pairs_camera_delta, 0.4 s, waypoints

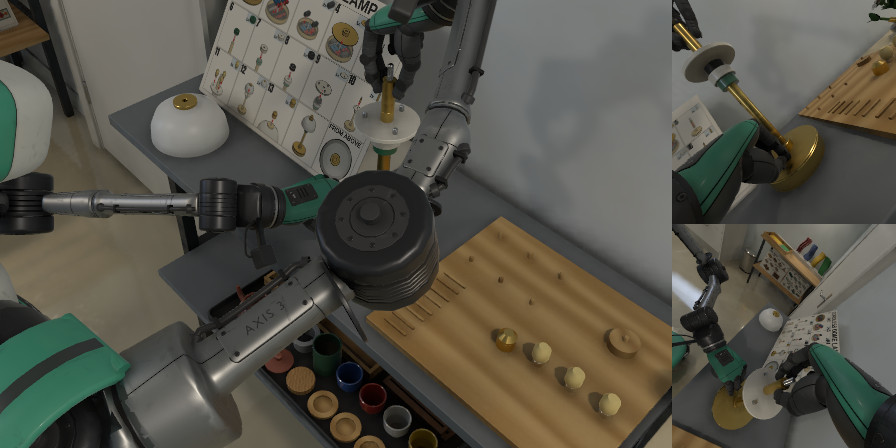R 70 -175 884, 0 72 70, -68 -51 53, 10, tips 14 36 124, 24 61 125, 6 60 125, -10 41 65, -21 39 59. L 23 15 1046, 47 47 75, -80 59 13, 0, tips 10 -55 119, 17 -59 128, 6 -45 70, -10 -42 61, -21 -40 56. Base. Camera 770, 1 -71 -71

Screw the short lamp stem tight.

R: position x=+0 y=+1 z=+2 rotation rx=+0.2 ry=+24.9 rz=+24.4 grip=-10 thumb thumb_x=+5 thumb_y=+32 thumb_z=-15 index index_x=-3 index_y=-15 index_z=-5 middle middle_x=-1 middle_y=-14 middle_z=-7 ring ring_x=+0 ring_y=+0 ring_z=-4 little little_x=+1 little_y=+0 little_z=-4 | L: position x=+0 y=+14 z=+17 rotation rx=-0.8 ry=-1.8 rz=+1.3 grip=+1 thumb thumb_x=+5 thumb_y=+7 thumb_z=+3 index index_x=+1 index_y=+17 index_z=-5 middle middle_x=+0 middle_y=+1 middle_z=+0 ring ring_x=+0 ring_y=+0 ring_z=-1 little little_x=+0 little_y=+0 little_z=-1 | base forward=+0 left=+0 turn_left=+0.0
